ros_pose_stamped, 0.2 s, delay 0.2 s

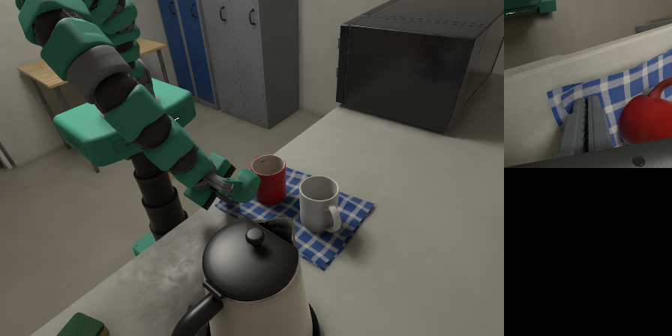R 513 -44 919, -1 47 -88, 0 88 47, 3. Camera 974 -391 1438, -58 54 -61, 73 68 -10
pose: {position: {x: 0.5125, y: -0.0442, z: 0.9189}, orientation: {x: 0.001, y: -0.970, z: -0.243, w: 0.003}}
gripper: {position: 0.0035}

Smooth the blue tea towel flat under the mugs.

pose: {position: {x: 0.5063, y: -0.0650, z: 0.9854}, orientation: {x: 0.001, y: -0.979, z: -0.204, w: 0.002}}
gripper: {position: 0.0260}
